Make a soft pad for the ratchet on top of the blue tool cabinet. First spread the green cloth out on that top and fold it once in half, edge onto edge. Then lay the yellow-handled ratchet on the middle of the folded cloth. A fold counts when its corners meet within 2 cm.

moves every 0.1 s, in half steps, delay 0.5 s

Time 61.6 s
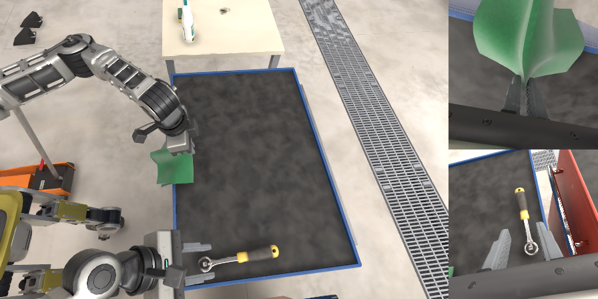C563 R500632255571570511516500401040e426577189 L485649327520598503487500599009e419608370

L549548507
L538556507
L524552503
L514542501502500499517
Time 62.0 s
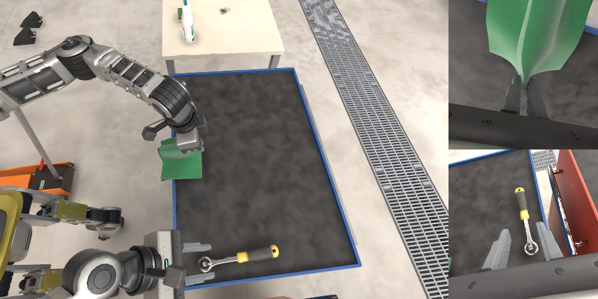C563 R500632255571570511516500401040e425578189 L495647328523597503487500599009e422606363

L512526500
L513510502500498500540
L514504501
L514504501500500500526
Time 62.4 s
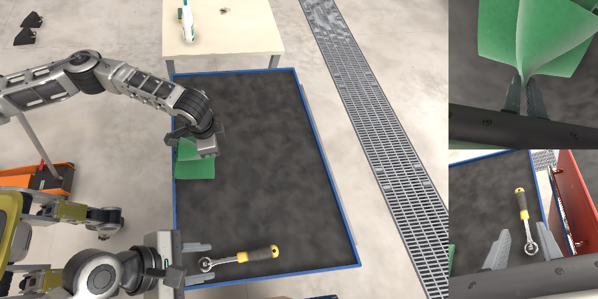C563 R500632255571570511516500401040e425577189 L503658329524597503487500599009e425612357

L514504501
L513504502500500500527
L514504501
L515504499
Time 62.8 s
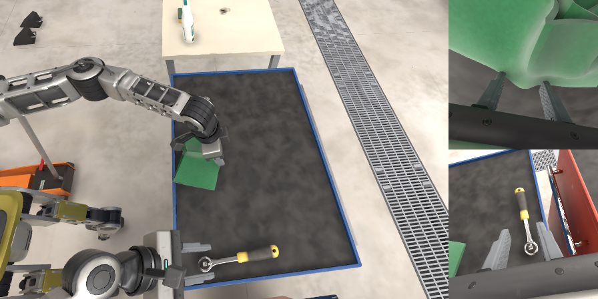C563 R500632255571569511516500401040e425577189 L506661329524597503487500599053e426613355

L511504478498500496500
L508504452499502494500
L507504442499502494500
L505504438500502496500
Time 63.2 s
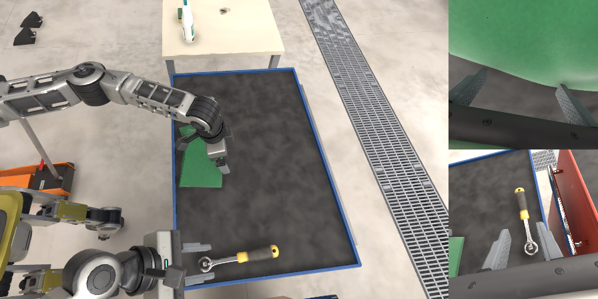C563 R500632255571570511516500401040e425578189 L509661330524597504487499599105e427613351

L506502440500502496500
L506502440499502494500
L506502440499502494500e505496468
L503502443497502495500e503494473
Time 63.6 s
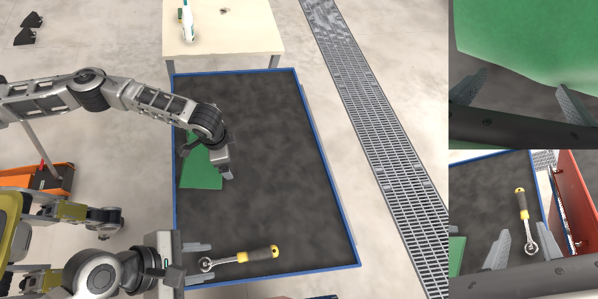C563 R500632255571570511516500401040e425578189 L511661324527596504487499599106e429613347

L503502464498500496500
L502504487
hold
hold
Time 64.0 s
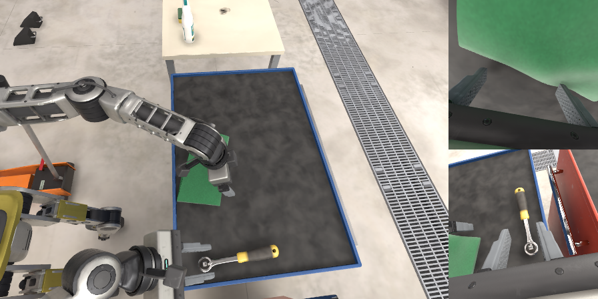C563 R500632255571570511516499401040e425577189 L512661310531595505488499599106e430613338

L497480499498502501500
L491458500497504504493
L471458509498514505500
L447474515500524512493
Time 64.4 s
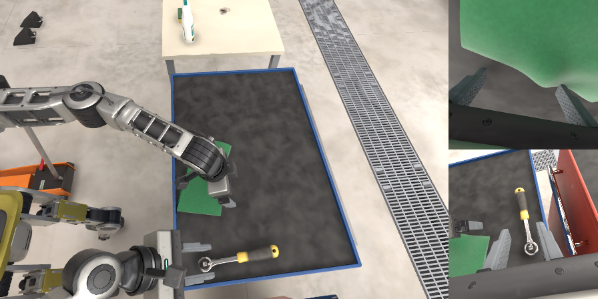C563 R500632255571569511516500401040e426577189 L513661305532594505488499599106e430612335

L436486521500530516500
L437492518500530516500
L458496511499520510500
hold
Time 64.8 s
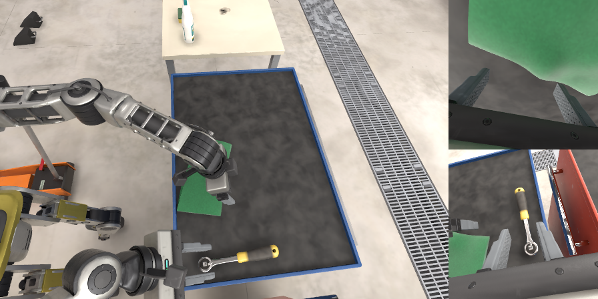C563 R500632255571570511516500401040e426577189 L511655305531595503491500600099e430610336

hold
L500502500501500502500
hold
R499500503500498500497 L501500502500496500488
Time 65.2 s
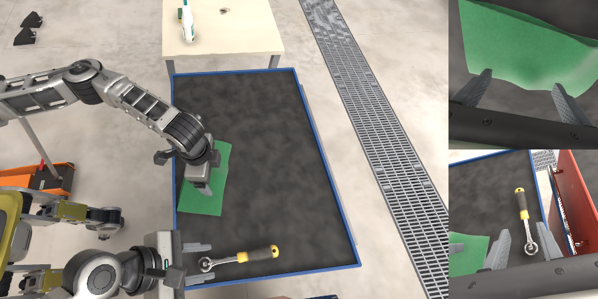C563 R500632255571570511516500401040e425577189 L498652309522598498512500599092e428609349

R498504513497488504500 L503498514493478504500
R496510523492478507496 L505496527489458508478e498494501
R496512530489472506500 L505496534485450510500e497494506
R496514530489470506496 L504496532485448510488
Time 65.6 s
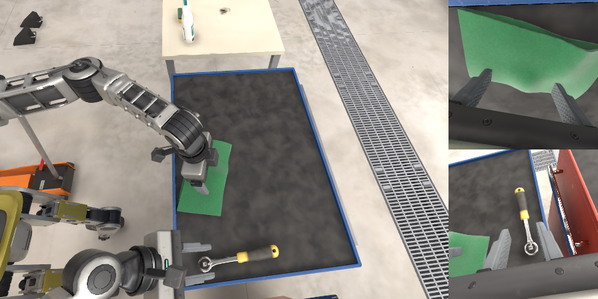C563 R500632255571570511516500401040e426577189 L497652309520598497513500599092e427609351

R494514531490470508500 L504496532485448510500
R495516532489468508495 L506498531485448510488
R492520536487462509500 L505498534484448509500
R493522541485458510494 L505500534484448509488
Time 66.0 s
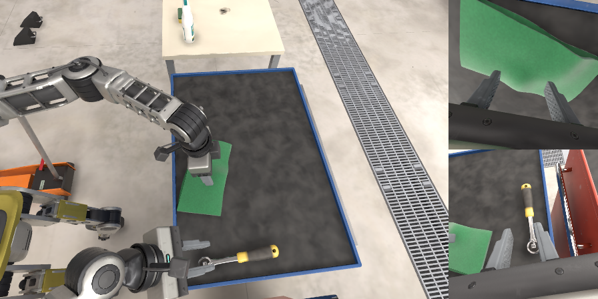C563 R500633259567572516527497404033e426578189 L498652313517598496492506599068e427609351

R493524545485456510500 L505500534485450510500
R492528548483452511493 L506502531485450510489
R490532549482450512500 L506504531485450510500
R491532550482448512497 L505504529487452509489
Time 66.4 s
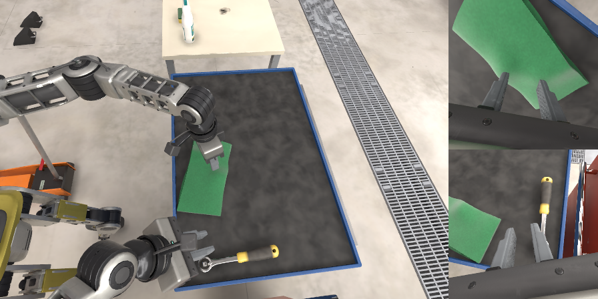C563 R499637266558578525549491413024e429580191 L499651320512599490453515587044e427609352

R491532550483448511500 L503502530487452509500
R490532549483450511494 L504502532486454508491e493500517
R491536546482454510500 L505510529486458508500e493504515
R492542539486460508500 L504520523489462506500e495512516
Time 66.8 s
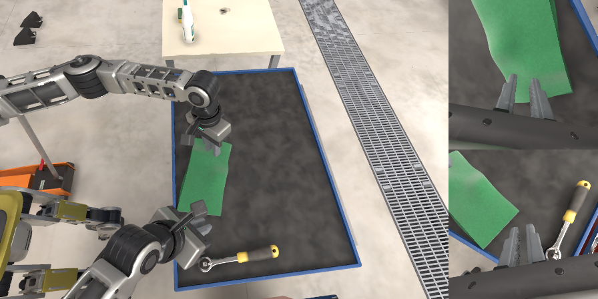C563 R497642276541586532576487437011e434586197 L500651327510598483423519561021e426610354

R496548523491476505500e508524539 L502536512494476506500e495518512
R499550507496490502500 L502544504
R500534500 L500534500
R501520497 L499518498
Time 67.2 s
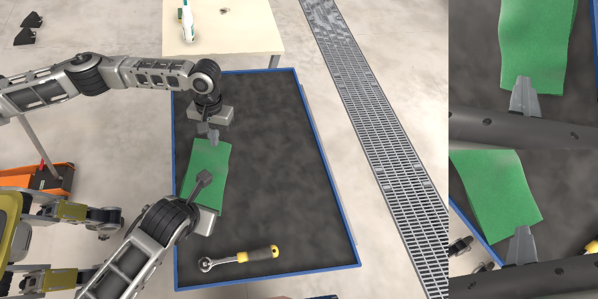C563 R495649286520593532595489471000e440594210 L501652334511597476406518528000e425611357

R508506489500494500500 L494506494500492500500
R516506480500486500500 L491508487500486500500
R520506473500484500500 L488506482500484500500
R519506472500482500500 L487506480500482500500
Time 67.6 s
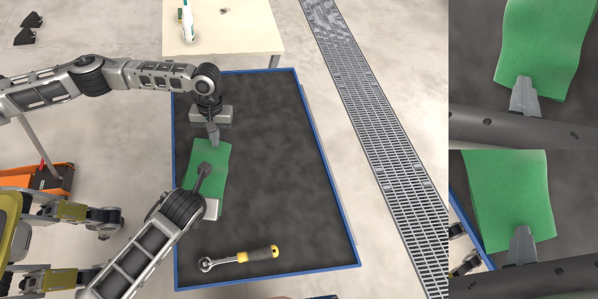C563 R494660291512595529599492487000e442600219 L502660337511596474402515513000e424614359

R520506471498482501500 L487506480501482502500
R521506472498484501500 L487506480501484502500
R520506473500484500500 L487506480498484501500
R518502474500484500520 L485502481498484501520
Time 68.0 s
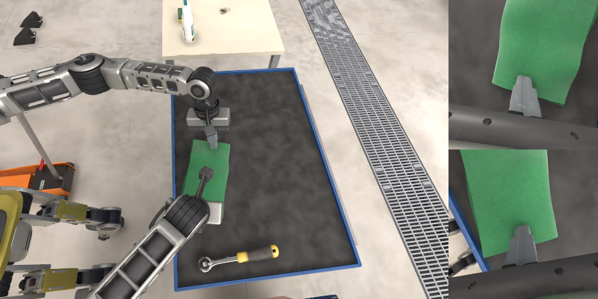C563 R496660288510595531599491494000e442602218 L501660335514596475401516506000e423616362

R507480483498490501500 L484480484500490504500
R490458494497496504540 L482460487499498507540
R477454504498500505530 L477456483499502510530
R471464509499502507537 L474466478499502514531
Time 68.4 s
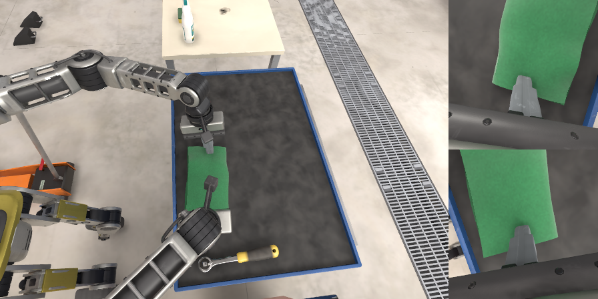C563 R500660283506595532599492507000e443604217 L498660331517596477402516493000e421617366

R469476510499504510500 L474476473499502519500
R472480511499502510500 L476478477498502517500e510482481
R481486508 L483486486499502510500e504486491
hold
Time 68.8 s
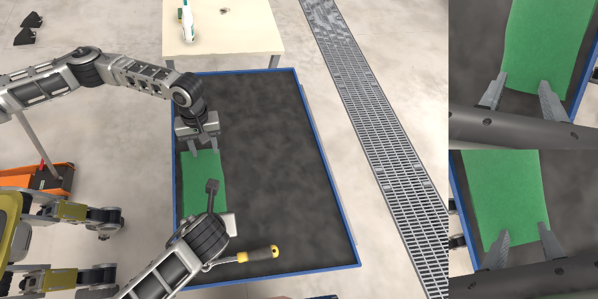C563 R500654280502595531599493514050e443604217 L494655328515596478402513487050e420615368

L500500500
hold
hold
hold
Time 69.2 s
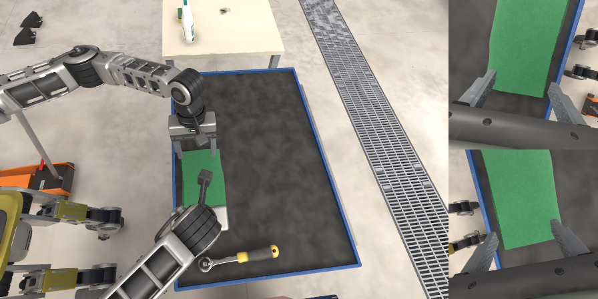C563 R493649283497595531599500512080e442600217 L489649323504597476401501488080e422612364

R488528500499500503495 L489528497499498503495
R478554498498500505500 L479556495498498505500
R483556498 L483556498
R493540499 L493540499
R497522499 L499524498
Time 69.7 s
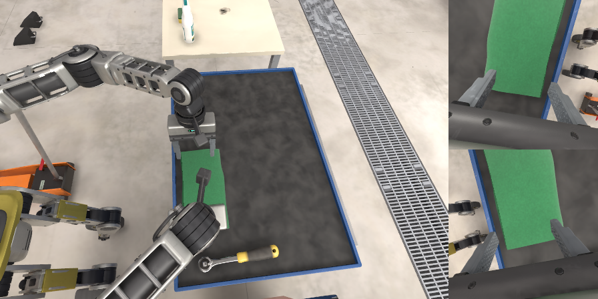C563 R493649283497595531599500512080e442600217 L488649322503597476401500489080e422611364

R500512500501500502485 L502512499500500500485
R504508500 L504508500
R510506501499500503490 L507508501499502503490
R512506500499500503490 L513506502500502504490
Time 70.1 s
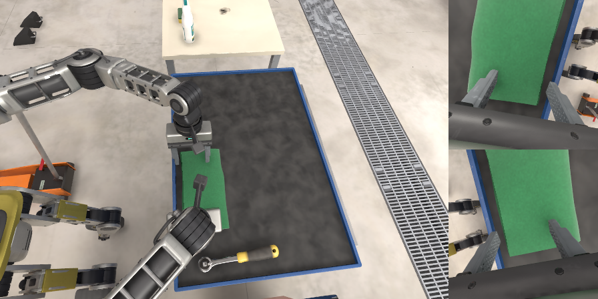C563 R490659282494595530599502512075e443604214 L485659322501597476401498488075e421617367

R512506500499500503490 L513506502500500504490
R513506502499500503490 L513508502499500503490
R511506503499500503490 L512506500499500503490
R513506502499500503490 L513506502501500502490
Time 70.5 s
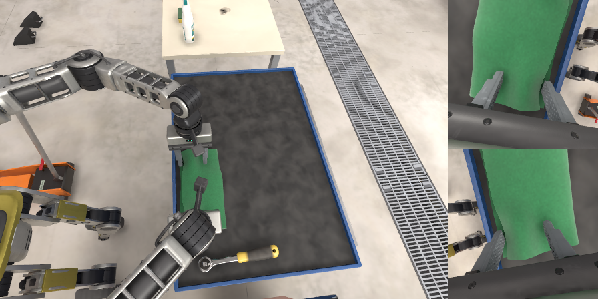C563 R491660282494595531599502512050e443605215 L486660322501597475401498488050e421617366

R513506502499500503490 L513506502501500502490
R514506501498500501490 L515506503501500502490
R513504502498500501490 L513504502501500502490
R510498501500500500490 L510500501501500502491
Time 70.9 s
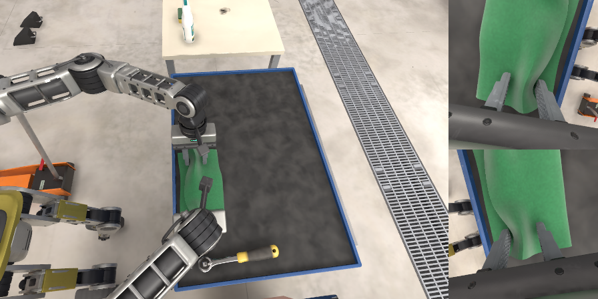C563 R493660283493595531599504512030e443606218 L489660322500597475401497488029e423617363

R505490502500500500495 L505492502500500500495
R504482500500500496495 L503480501500500496495
R503474501502500492500 L503472501501500493500
R500480500 L502480499501500493500
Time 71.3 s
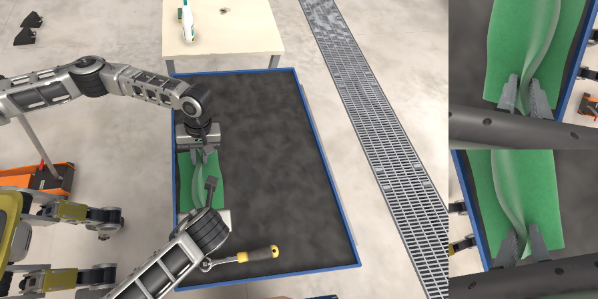C563 R495660283493595530599504512010e443607221 L491660322499597476401496488010e424616360

R500494500501500497500
L501502502500500500490
hold
hold
